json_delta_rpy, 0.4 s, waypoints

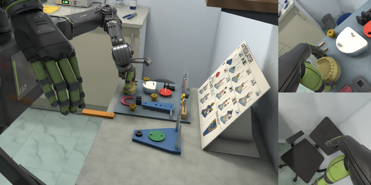R 356 -308 379, 0 0 -100, 86 -51 0, 96, tips 15 -12 123, 21 106 124, 4 106 125, -13 107 122, -28 104 102. L 331 365 32, 0 0 -100, 3 -100 0, 64, tips 15 -8 125, 24 -86 126, 6 -88 125, -10 -41 58, -21 -40 52. Base. Camera 583 -726 645, -16 85 -49, 97 22 7

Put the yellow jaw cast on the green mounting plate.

{"right": {"position": {"x": -0.2, "y": -0.1, "z": 0.0}}, "left": {"position": {"x": 0.0, "y": 0.2, "z": 16.0}, "grip": 0.51, "thumb": {"thumb_x": 0.8, "thumb_y": -26.5, "thumb_z": -3.7}, "index": {"index_x": -1.0, "index_y": 11.0, "index_z": -1.0}, "middle": {"middle_x": 0.0, "middle_y": 15.0, "middle_z": -2.5}, "ring": {"ring_x": -1.0, "ring_y": -1.2, "ring_z": -1.2}, "little": {"little_x": -0.1, "little_y": -1.4, "little_z": -1.4}}, "base": {"forward": -0.1, "left": 0.0, "turn_left": 0.0}}
